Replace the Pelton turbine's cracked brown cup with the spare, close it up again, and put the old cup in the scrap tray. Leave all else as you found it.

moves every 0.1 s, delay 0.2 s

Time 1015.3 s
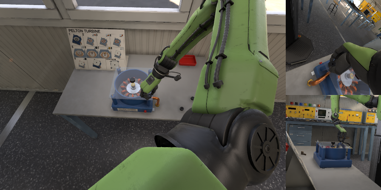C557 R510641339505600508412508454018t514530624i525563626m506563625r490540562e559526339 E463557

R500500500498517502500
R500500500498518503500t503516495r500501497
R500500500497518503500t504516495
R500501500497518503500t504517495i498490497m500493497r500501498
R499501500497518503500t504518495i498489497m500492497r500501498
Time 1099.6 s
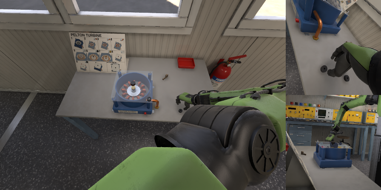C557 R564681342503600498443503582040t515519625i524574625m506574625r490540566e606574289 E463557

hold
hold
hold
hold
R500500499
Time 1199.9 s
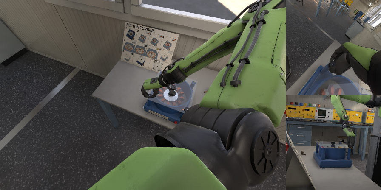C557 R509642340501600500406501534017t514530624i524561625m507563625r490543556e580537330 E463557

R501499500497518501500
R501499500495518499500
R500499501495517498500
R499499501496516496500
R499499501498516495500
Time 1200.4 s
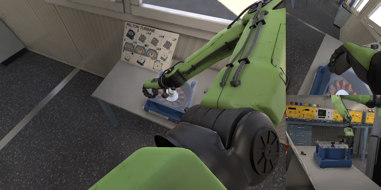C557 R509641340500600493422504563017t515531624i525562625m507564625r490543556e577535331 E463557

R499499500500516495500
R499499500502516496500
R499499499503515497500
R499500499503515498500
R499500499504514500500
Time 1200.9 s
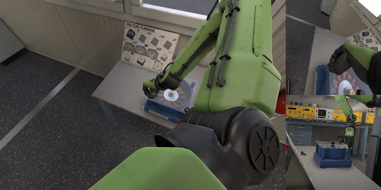C557 R509641340505600493444509582017t516531624i525562625m507564625r490543556e559529339 E463557

R500501499503512501500
R500501499502508501500
R500500499501503500500
hold
hold
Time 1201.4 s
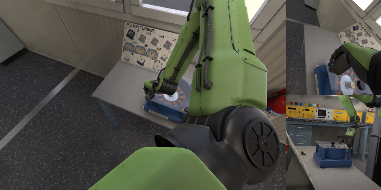C557 R509641340503600497459504591017t516530624i524562625m507563625r490543556e547528342 E463557

Rt501511497i499495498m499495498
Rt499500500i500499500m500499500
Rt500498500i500501500m500502500
Rt500497500i500503500m501503500
Rt500497500i500504500m500504500
Rt500493500i500509500m500508500r500499502
Rt500493500i499509500m500507500r500499505
Rm500505500r500499505
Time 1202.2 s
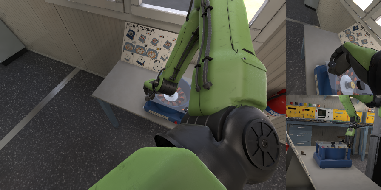C557 R509641340504600497459504591028t515525624i525567625m507569625r490542556e547528342 E463557

Rt500497500r500499506
Rr500499505
R500500500499497499500r500499504
R499499500498492499500
R499499501496488499500r500500501
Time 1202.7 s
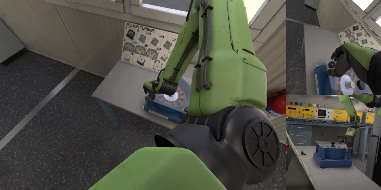C557 R509642340504600497457505590039t515520624i524574625m507574625r490540565e548528342 E463557

R500500501496486500500
R501500500496486501500
R501500500497485503500
R501499500499484504500
R502499500500484505500
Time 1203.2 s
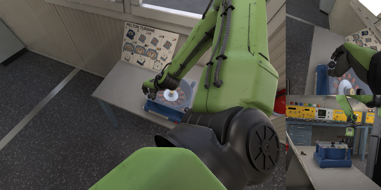C557 R509641340505600491437510577039t515520624i524574625m507574625r490540566e564530338 E463557

R501500499502484505500
R500500499504483504500
R500501499505482502500
R500501500505482501500
R499502499504482500500
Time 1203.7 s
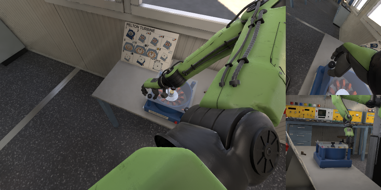C557 R509641340500600497416502554039t515520624i524574625m507574625r490540566e580537330 E463557

R499502499502482499500
R499501500500482500500
R500500501499482501500
R500500501498482501500
R501499500499482500500
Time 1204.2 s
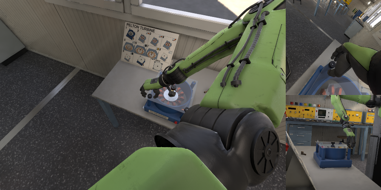C557 R510642340500600500403500523039t515520624i524574625m507574625r490540566e580537330 E463557

R500498499501481499500
R499498498503481498500
R499499499503482497500
R499499499503482497500
R499499500503482497500
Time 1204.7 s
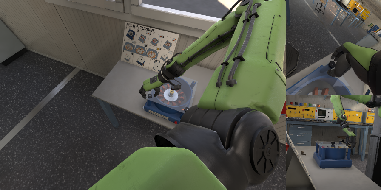C557 R510642339502600502401502489039t515520624i524574625m507574625r490540566e572532334 E463557

R500499499502483497500
R500500499502483497500
R500500499501483498500
R499500499501484498500
R499500500501484498500
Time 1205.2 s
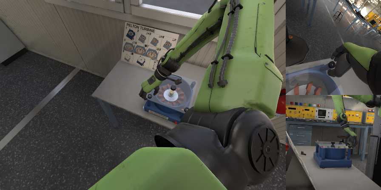C557 R510641339505600508409508458039t515520624i524574625m507574625r490540566e561527338 E463557

R500500500500484498500
R500500500500485498500
R500500501500486499500
R500500500499487499500
R500500500499490499500
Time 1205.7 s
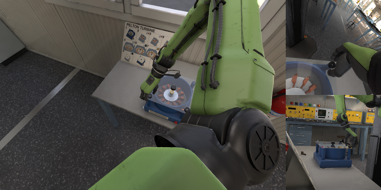C557 R510641339505599510425511435039t515520624i524574625m507574625r490540566e551525341 E463557

hold
hold
hold
Rt500505500i500495500m499495500
hold
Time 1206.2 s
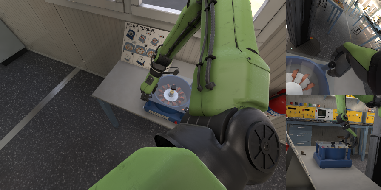C557 R511641339506599509431511428039t515520624i524574625m507574625r490540566e547524342 E463557

Ri500495500m500495500
Rt500504500i500495500m500495500
Ri500495500m500495500
Rt500504500i500495500m500495500
Rt500504500i500495500m500495500
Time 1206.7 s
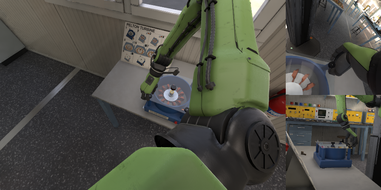C557 R511641339506599509431511428027t515525624i524567625m506567625r490540566e547524341 E463557

Rt500504500i500495500m500500499
Rt500499500i500495500m500500499
Rt500510498i499496499m500494498r500500499
Rt501518495i498492497m500489497r500500497
Rm500490497
R500500500500502500500t502519493i498491496m499490496r500500497
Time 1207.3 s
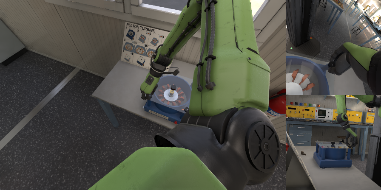C557 R511641339506599509431510428020t515528624i524561626m506564625r490540565e547524342 E463557

R500500500501508501500r500500497
R500500500501512501500
R500499500501514501500t501518494i499491497r500500497
R500499500500515501500
R500499500500515502500t502519494m500490496r500501497
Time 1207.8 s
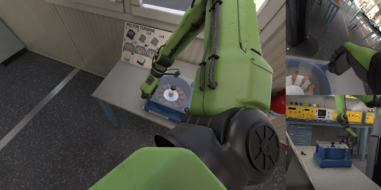C557 R510641339506599510423510437017t515530624i523561625m506563625r490541560e553525340 E463557

R500500500500516502500t502518494
R500500500499516502500
R500499501498517502500t502519494r500501499
R500500501498517502500t503520493i498490496m500489495
R500500501498517503500r499501499
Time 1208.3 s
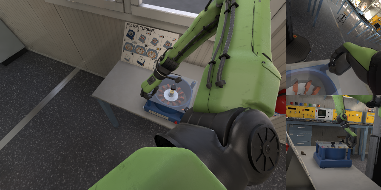C557 R510641339505600507408507462017t515530624i524561625m506563625r490542557e563528337 E463557

R500500501498518503500t503523492i498488496m500487495
R500500500498514502500t503521493i498489496m500488495r500501499
R500500500499507501500t502517495i498491497m500490496
hold
Rt503518494i497490497m499489495
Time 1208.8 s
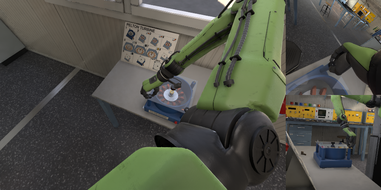C557 R510642339502600502401502489017t515531624i525561625m506563626r490543556e571532334 E463557

hold
R500500500499504501500
R500501500498511502500t502517495m500490496
R500501501498517502500
R500501500498518501500t502519494m500490496
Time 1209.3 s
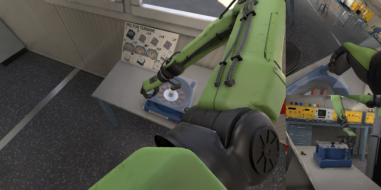C557 R510642339502600502400502492017t515530624i523562625m506563625r490543555e573532334 E463557

R500502500499519500500t502522493i498488496m500488495
R500502500501519500500t503524491i498487495m500487494
R501501500502519500500t503526490
R501500500500519500500
R501500501498519500500
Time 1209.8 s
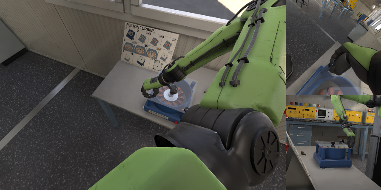C557 R509642340500600500403500524017t515530624i523561625m506562625r490543555e579536331 E463557

R501499501497518500500
R501499501497514501500
Rt504521493i498488496m499487495
R501499501500502500500t503517495i498490497m499490496
Rt503519494i498489496m500489496
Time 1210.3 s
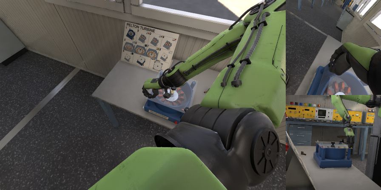C557 R510641340499600496416501554017t514531623i524561625m506563625r490543555e581538329 E463557

R500500500t503522492i498487495m500487495
R500500500499504499500t503525490i498485494m500486494
R500499500497510498500
R500499501496515497500t502524491
R500500501497517496500
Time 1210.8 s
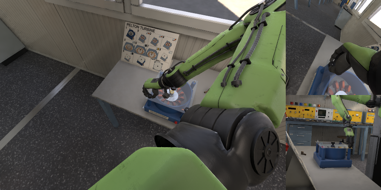C557 R509641340500600496419503558017t516531624i525562625m506563625r490543555e578536331 E463557

R499500500498517495500
R499500500500516495500
R499500500502515497500
R500500499503515498500t504522492i497488496m499487494
R500500499504515499500t504525490i496487495m499485493
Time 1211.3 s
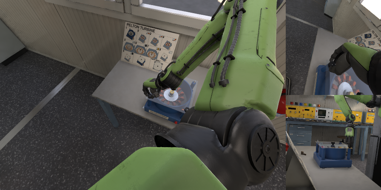C557 R509641340505600492439509579017t515531624i525561625m507563626r490543555e561529338 E463557

R501501499504514500500
R501501499503511501500t505525491
hold
hold
hold
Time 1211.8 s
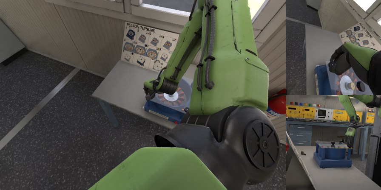C557 R509641340503600497459505591017t514531624i524561625m507563625r490543555e548528342 E463557

Rt503513496i499493498m499493497
Rt499500500i500499500m500500501
Rt500499500i500502500m500502500
Rt500498500i499503500m500503500
Rt500497499i499504499m500503499
Rt500492500i500508500m500507500r500499502
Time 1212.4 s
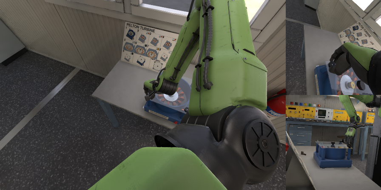C557 R509641340503600497459504591021t514529624i524563625m506565626r490543555e548528342 E463557

Rt501492500i500511500m500508500r500499505
Ri500508500m500506500r500499505
Ri500503500r500499505
Rr500499505
R500500500499497499500r500499504
